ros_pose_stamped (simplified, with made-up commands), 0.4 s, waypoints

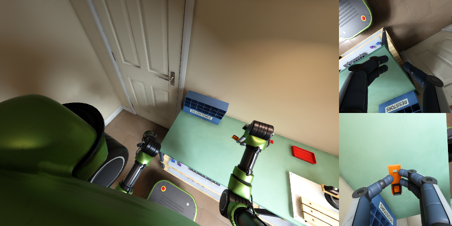R 576 -225 984, 0 0 -100, -96 29 0, 10, tips 0 -13 142, 12 14 145, -12 14 145. L 333 283 920, 25 6 -97, 55 82 19, 32, tips 0 26 145, 12 -24 146, -12 -24 146. Base. Camera 99 41 1655, 54 28 -79, 46 -89 0
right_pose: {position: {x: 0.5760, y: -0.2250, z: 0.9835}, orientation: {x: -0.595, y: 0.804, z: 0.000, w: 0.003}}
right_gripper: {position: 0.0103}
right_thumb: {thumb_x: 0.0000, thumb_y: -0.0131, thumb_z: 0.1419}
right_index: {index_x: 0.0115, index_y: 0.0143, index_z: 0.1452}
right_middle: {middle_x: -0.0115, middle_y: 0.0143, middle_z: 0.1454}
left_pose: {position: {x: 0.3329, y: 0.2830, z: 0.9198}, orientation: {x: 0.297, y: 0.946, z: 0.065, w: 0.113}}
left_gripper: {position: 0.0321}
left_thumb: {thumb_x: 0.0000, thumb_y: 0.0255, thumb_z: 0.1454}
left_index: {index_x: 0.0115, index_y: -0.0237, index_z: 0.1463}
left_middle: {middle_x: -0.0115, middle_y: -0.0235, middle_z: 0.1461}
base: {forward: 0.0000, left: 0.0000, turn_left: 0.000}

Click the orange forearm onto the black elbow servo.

right_pose: {position: {x: 0.5751, y: -0.2279, z: 0.9832}, orientation: {x: -0.595, y: 0.804, z: 0.001, w: 0.004}}
right_gripper: {position: 0.0000}
right_thumb: {thumb_x: 0.0000, thumb_y: 0.0156, thumb_z: 0.1242}
right_index: {index_x: 0.0115, index_y: -0.0106, index_z: 0.1324}
right_middle: {middle_x: -0.0115, middle_y: -0.0115, middle_z: 0.1322}
left_pose: {position: {x: 0.3322, y: 0.2804, z: 0.9209}, orientation: {x: 0.297, y: 0.946, z: 0.066, w: 0.113}}
left_thumb: {thumb_x: 0.0000, thumb_y: 0.0260, thumb_z: 0.1453}
left_index: {index_x: 0.0115, index_y: -0.0238, index_z: 0.1463}
left_middle: {middle_x: -0.0115, middle_y: -0.0230, middle_z: 0.1460}
base: {forward: -0.0123, left: -0.0534, turn_left: 0.024}
